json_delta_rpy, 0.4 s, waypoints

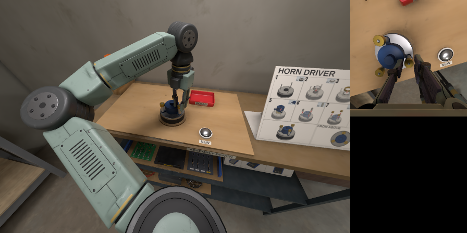R 637 -12 118, 0 0 -100, -53 -85 0, 27. Base. Camera 237 1 438, 71 1 -70, 2 -100 0

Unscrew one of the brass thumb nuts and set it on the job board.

{"arm": {"position": {"x": 0.0, "y": 0.0, "z": -0.6}, "rotation": {"roll": 0.0, "pitch": 0.0, "yaw": -50.7}}, "base": {"forward": 0.1, "left": 0.6, "turn_left": 0.0}}
